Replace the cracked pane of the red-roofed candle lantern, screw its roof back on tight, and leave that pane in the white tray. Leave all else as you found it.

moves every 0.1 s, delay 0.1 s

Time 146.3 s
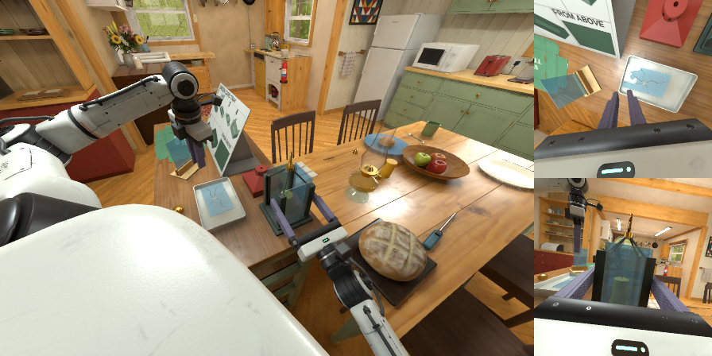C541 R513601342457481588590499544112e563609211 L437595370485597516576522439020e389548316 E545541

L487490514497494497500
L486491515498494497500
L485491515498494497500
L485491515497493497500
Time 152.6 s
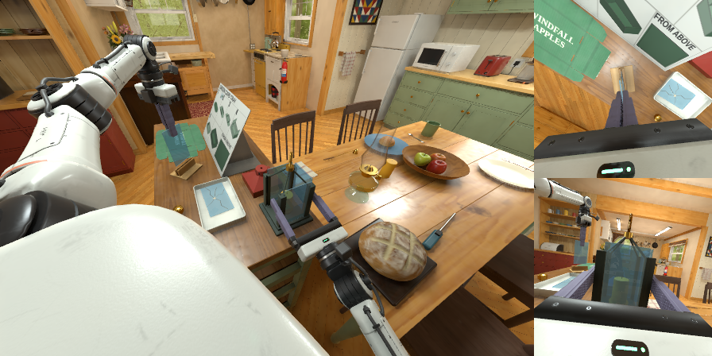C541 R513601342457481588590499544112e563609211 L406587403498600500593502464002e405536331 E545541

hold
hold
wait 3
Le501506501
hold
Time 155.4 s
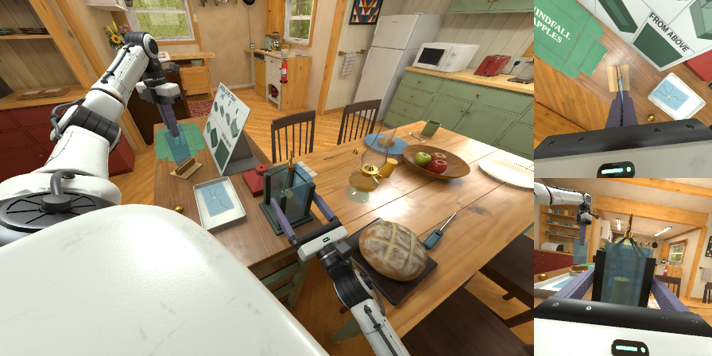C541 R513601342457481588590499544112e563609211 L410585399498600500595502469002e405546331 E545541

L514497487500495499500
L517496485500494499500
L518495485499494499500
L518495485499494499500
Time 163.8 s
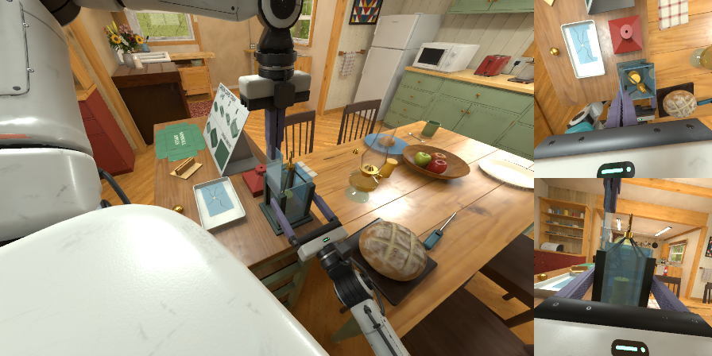C541 R513601342457481588590499544112e563609211 L500568341500600499590501543002e426492323 E545541

L500509500
L500509500
L500510500
L500510500
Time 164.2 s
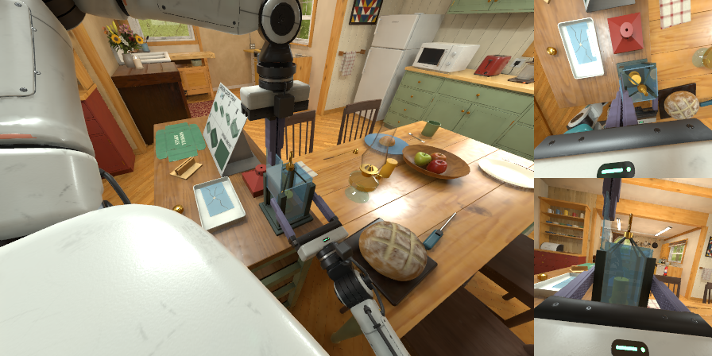C541 R513601342457481588590499544112e563609211 L500573340499600499590501543002e426493324 E545541

L500509500
L500509500
L500510500
L500510500
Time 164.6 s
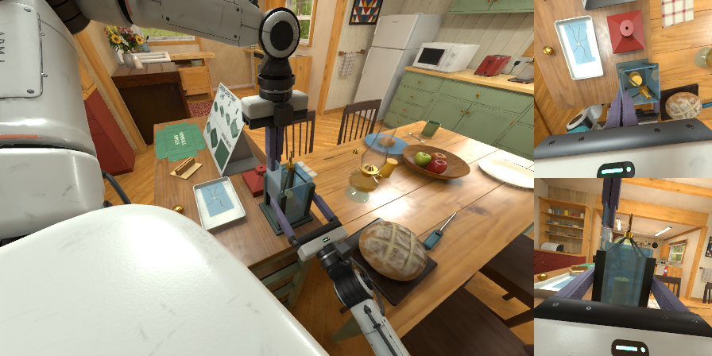C541 R513601342457481588590499544112e563609211 L500577341499600499590501543002e427494325 E545541

L500509500
L500509500
L500509499
L500509500
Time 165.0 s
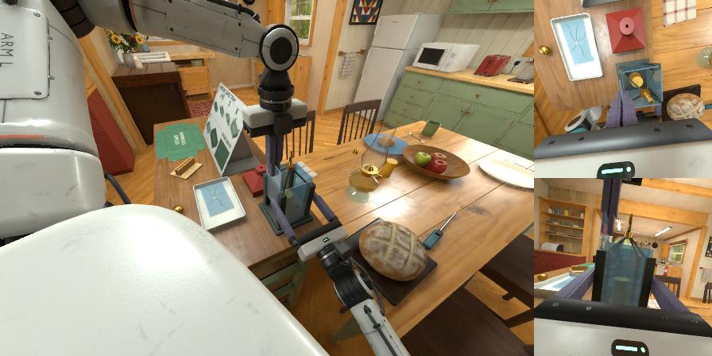C541 R513601342457481588590499544112e563609211 L500582341499600499590501543002e427495326 E545541

L500509501
L499509501
L499509500
L500510500
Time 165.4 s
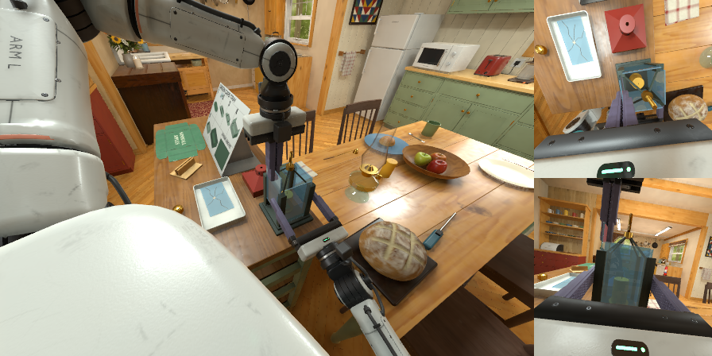C541 R513601342457481588590499544112e563609211 L500586341499600499590501543002e428496327 E545541

L500510500
L500509500
L500508500
L500507500
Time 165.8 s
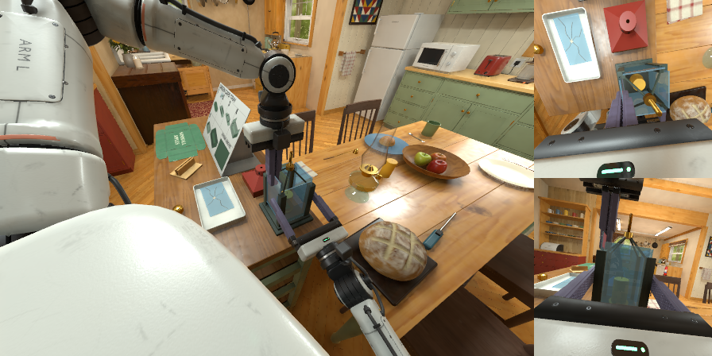C541 R513601342457481588590499544112e563609211 L500590341499600499590501543002e429498328 E545541

L500506500
L500505500
L500504500
L500502500
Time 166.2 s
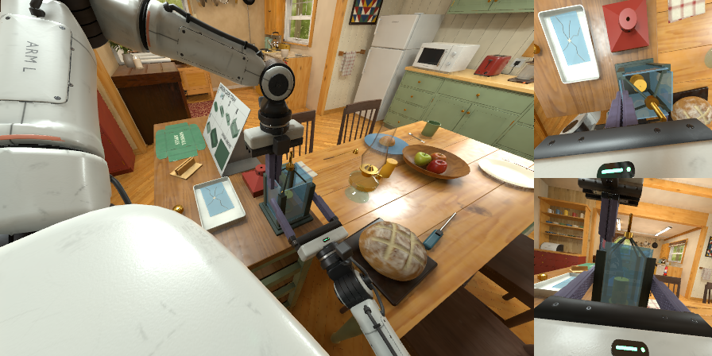C541 R513601342457481588590499544112e563609211 L500593341499600499590501543002e429498328 E545541

L500501501
L500501501
L500501500
L500501500
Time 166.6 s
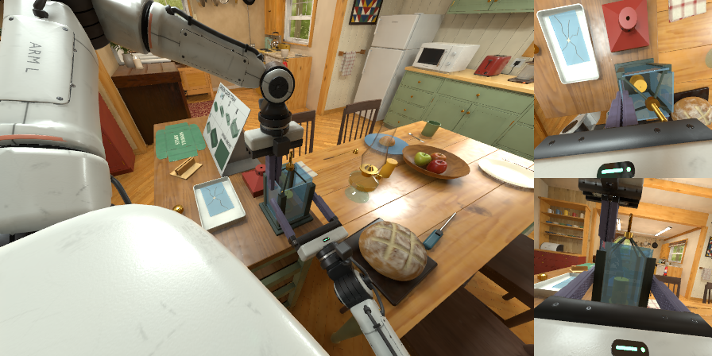C541 R513601342457481588590499544112e563609211 L500594341499600498590501543002e430498329 E545541

L500502500
hold
L499501500
hold
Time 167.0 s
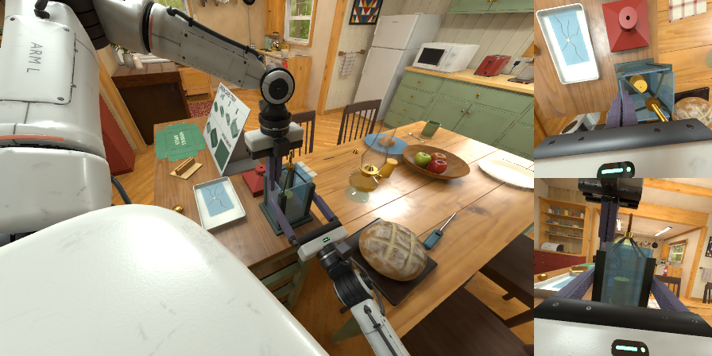C541 R513601342457481588590499544112e563609211 L500594341499600499590501543002e430499329 E545541

hold
L500502500
hold
hold
L500501500
L500501500500500500514
L500500500
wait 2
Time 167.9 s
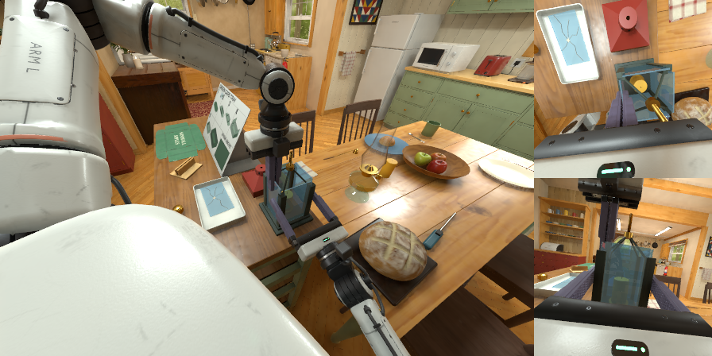C541 R513601342457482588590499544112e563609211 L500594341499600499590501543002e430499329 E545541

hold
hold
hold
L500496500
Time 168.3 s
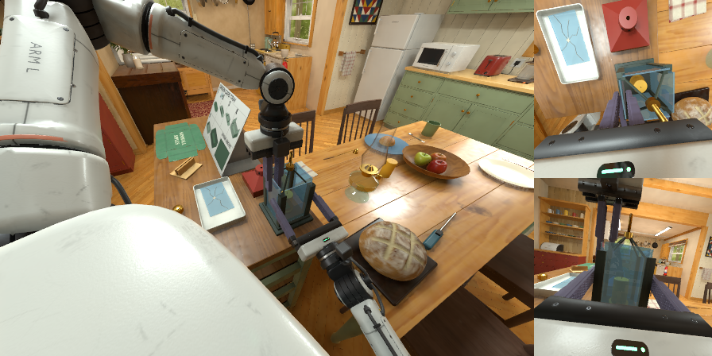C541 R513601342457482588590499544112e563609211 L500594341499600499590501543016e430498329 E545541

L500491500
L500489500
L500489500
L500489500
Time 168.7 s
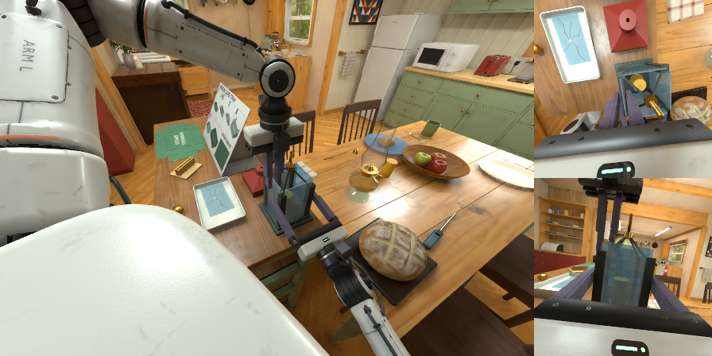C541 R513601342457481588590499544112e563609211 L500591341500600499590501543016e429498328 E545541

L500490500
L500490500
L500490500
L500489500
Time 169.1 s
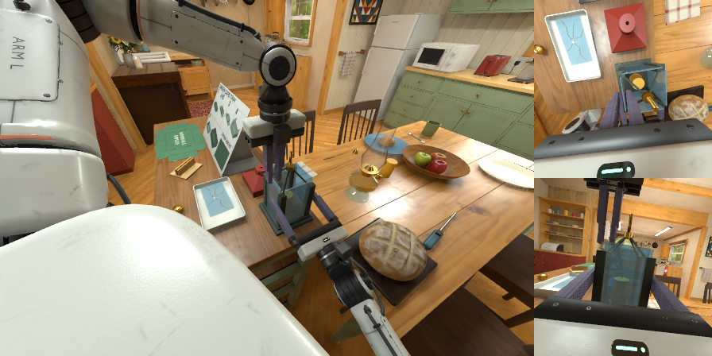C541 R513601342457481588590499544112e563609211 L500586341500600499590501543016e428497327 E545541

L500490500
L500494500
hold
hold
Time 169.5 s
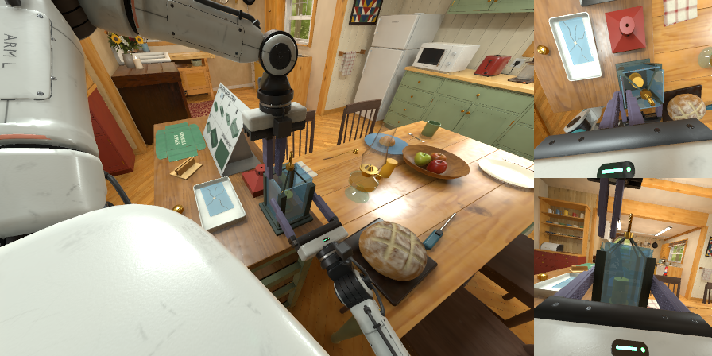C541 R513601342457481588590499544112e563609211 L500583341500600499590501543016e427496326 E545541

hold
L500498500
L500496500
L499493501
L498492503
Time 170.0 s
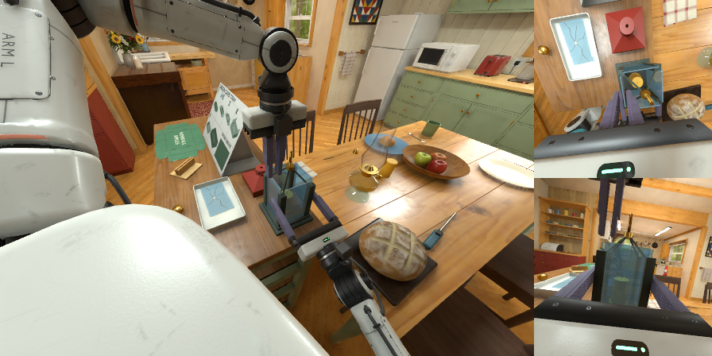C541 R513601342457481588590499544112e563609211 L500581341499600499590501543016e427495326 E545541

L497491506
L496490508
L494490511
L493492514
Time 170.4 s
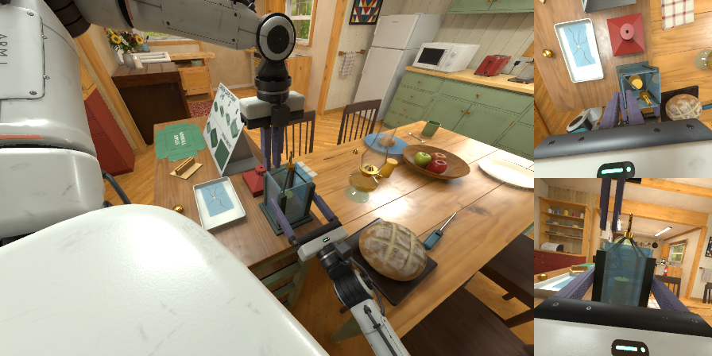C541 R513601342457481588590499544112e563609211 L499577344500600499590501543016e426495325 E545541

L493493517
L493494518
L493497518500499501500
L493499518
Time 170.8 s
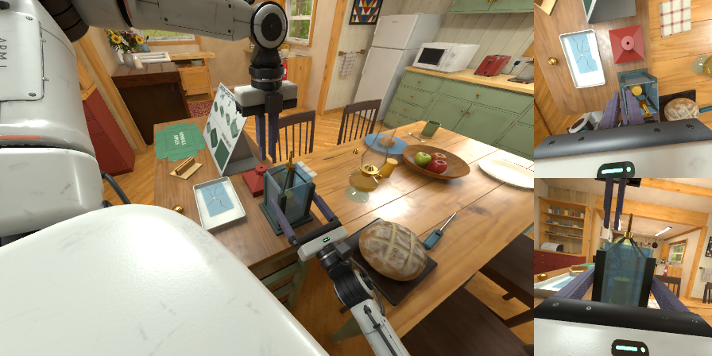C541 R513601342457481588590499544112e563609211 L496574351500600498590501543016e424496325 E545541

L494500517
L495501517500500500540
L495502518500500500540
L496504518501500500540
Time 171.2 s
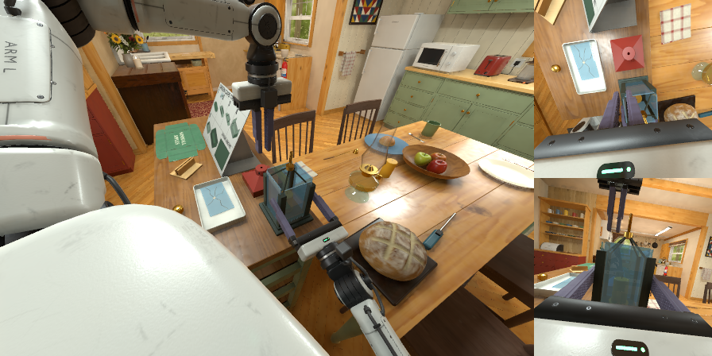C541 R513601342457481588590499544112e563609211 L493574359499600498590502544016e425498327 E545541

L496505518501500500540
L496506518500500500540
L497507517500500500522
L497507517
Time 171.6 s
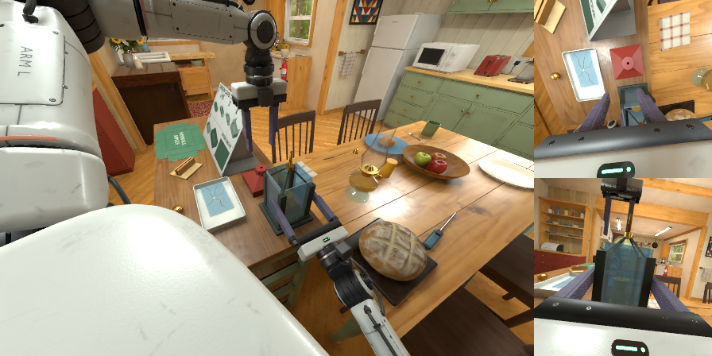C541 R513601342457481588590499544112e563609211 L491577367499600498590502544066e426500328 E545541

L497508517
L498509516
L499511515
L500513514
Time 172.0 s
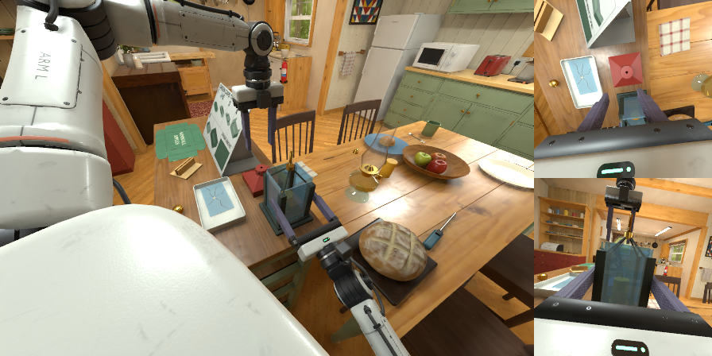C541 R513601342457482588590499544112e563609211 L490581374499600498590502544066e428502331 E545541

L500515512
L500515511
L501516510
L501517508
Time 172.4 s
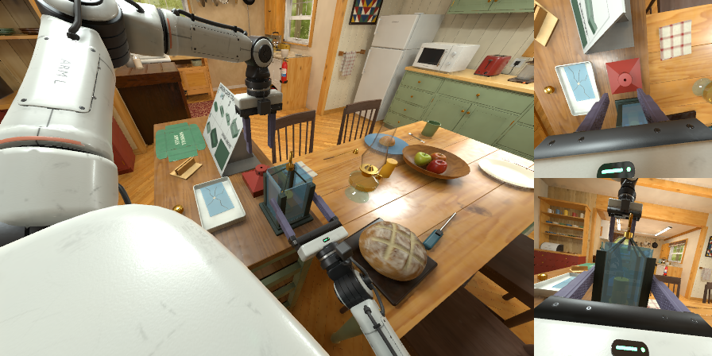C541 R513601342457481588590499544112e563609211 L490587380499600498590502544066e431505333 E545541

L501518506
L500517506
L500518505
L500519503
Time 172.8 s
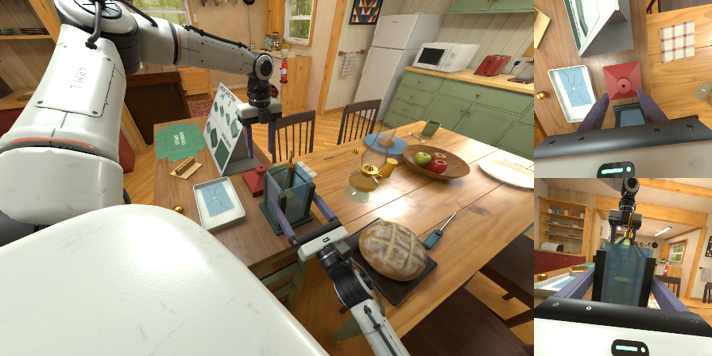C541 R513601342457482588590499544112e563609211 L491595382499600498590502544066e433508335 E545541

L500518502
L499518501500499500500
L499519501
L500519500
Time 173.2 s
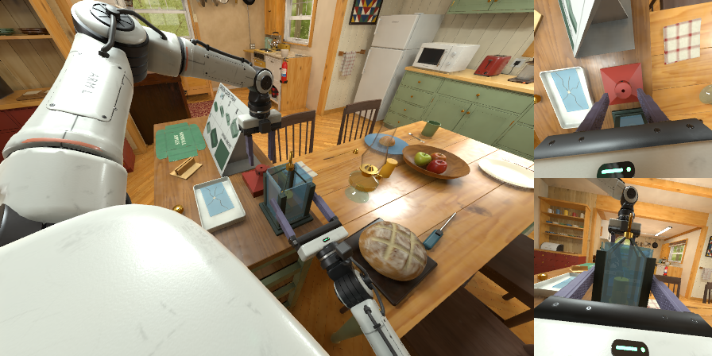C541 R513601342457482588590499544112e563609211 L490603383499600498590502544066e435511337 E545541

L500517500
L500515500
L500513500
L501510500
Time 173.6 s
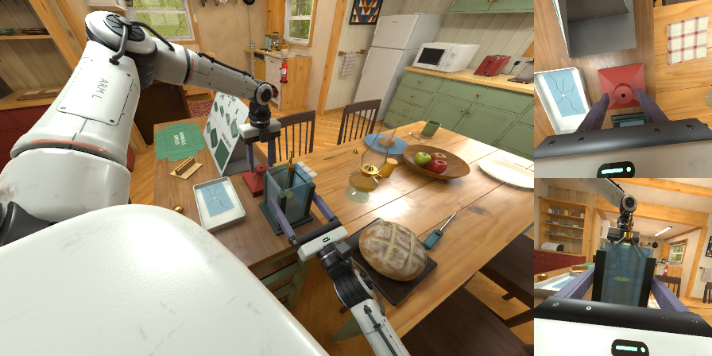C541 R513601342457482588590499544112e563608211 L490611383499600498590502544066e436514338 E545541

L500507500
L500505500
L500503500
hold
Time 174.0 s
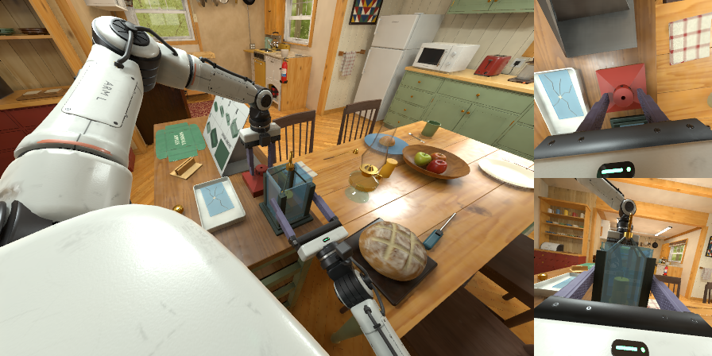C541 R513601342457482588590499544112e563609211 L490614383499600498590502544066e437515339 E545541

hold
L500500500500500500460
L500500500500500500460
L500500500500500500460
L500500500500500500460
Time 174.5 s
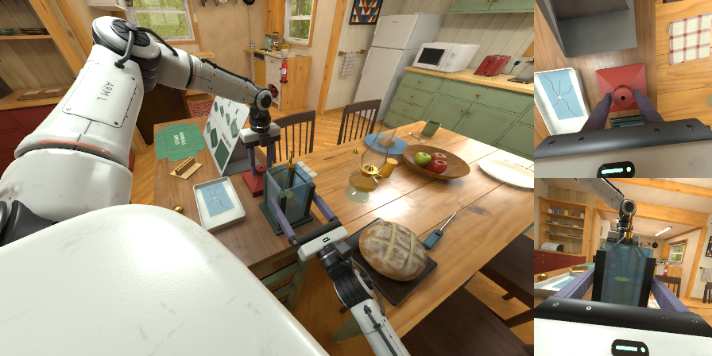C541 R513601342457482588590499544112e563609211 L491614383499600498590502544047e437515339 E545541

L500500500500500500490
L500500500500500500490
L500499500500500500490
L500497500
L501494500
L501491500
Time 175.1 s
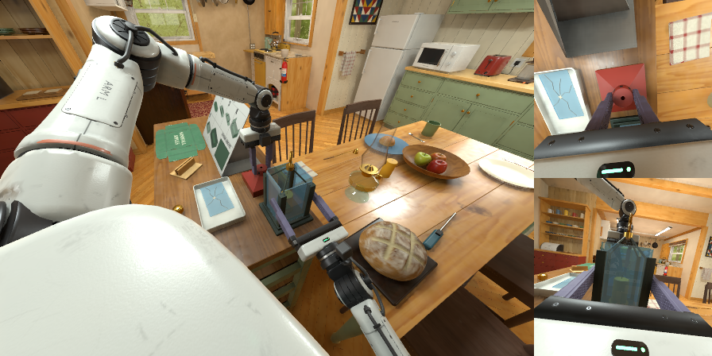C541 R513601342457481588590499544112e563609211 L490613383499600498590502544047e437515339 E545541

L501488501
L500485501
L499482500
L499479500
